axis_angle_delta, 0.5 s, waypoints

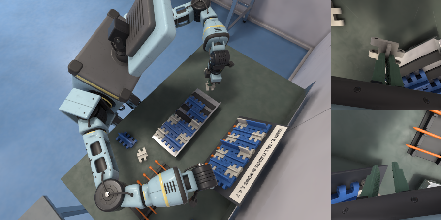R 559 -334 110, -1 1 -100, -98 -19 1, 24. L 493 192 100, 0 -1 -100, 43 -90 0, 5. Base. Camera 465 -435 962, -16 40 -90, 94 35 -1

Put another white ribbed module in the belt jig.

right position: 4.0 -13.5 -2.0; rotation: -0.01 -0.01 -1.00 32.0
left position: 2.5 -10.4 1.6; rotation: 0.00 -0.01 -1.00 36.8; gripper: 0.0
base: 0.0 0.0 0.0
